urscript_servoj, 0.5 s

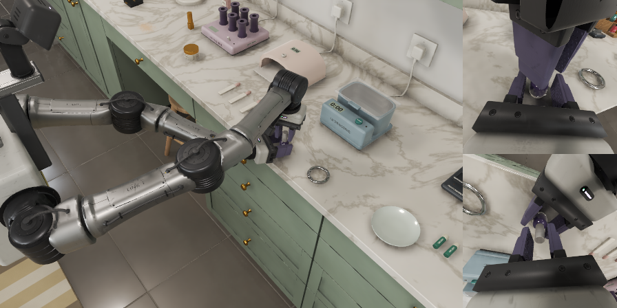R joints 98 16 -91 33 -87 97 166, 723 -240 68, 0 0 -100, -52 85 0, 28. L joints 82 -20 -96 41 3 -44 91, 721 -240 26, 94 -29 -17, -29 -96 0, 45. Torso joints 156. Base. Camera 131 -868 927, 36 56 -74, 82 -57 -3
servoj([1.7019, 0.2769, -1.5879, 0.5803, -1.5184, 1.6878, 2.8980]) # right
rq_move(180) # right
servoj([1.4249, -0.3461, -1.6744, 0.7200, 0.0539, -0.7739, 1.5903]) # left
rq_move(133) # left
set_torso([0.156])
set_base([0.000, 0.000, 0.0000])

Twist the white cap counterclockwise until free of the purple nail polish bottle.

rq_move(255) # right
servoj([1.4247, -0.3442, -1.6734, 0.7243, 0.0536, -0.7756, 1.5897]) # left
rq_move(241) # left
